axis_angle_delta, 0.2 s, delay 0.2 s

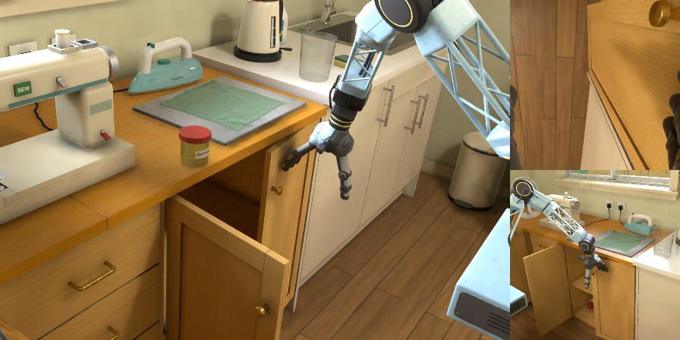R 673 -159 759, 21 1 -98, 98 6 21, 152, tips 0 -92 176, 30 90 178, 0 90 178, -30 91 178. Camera 44 1098 1499, 49 -73 -47, -80 -59 8

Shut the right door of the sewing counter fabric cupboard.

position: 2.0 0.9 0.0; rotation: -0.02 -0.13 -0.99 3.5; thumb: 0.0 -0.1 0.0; index: 0.0 0.0 0.0; middle: 0.0 0.0 0.0; ring: 0.0 0.0 0.0
